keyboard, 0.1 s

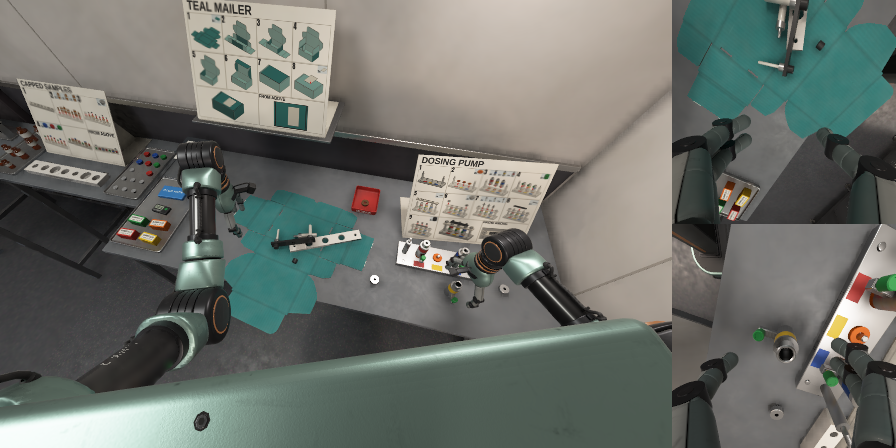R 370 720 253, 0 100 0, -19 0 98, 102, tips 0 -60 146, 12 59 147, -12 60 147. L -285 604 405, 0 100 1, 23 1 -97, 72, tips 0 45 146, 12 -44 147, -12 -44 147. Base. Head -7 57. Camera 807, 0 84 54, 100 0 0

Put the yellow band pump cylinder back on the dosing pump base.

R> f5 x14 thumb 0 2 0 index 0 -3 0 middle 0 -3 0
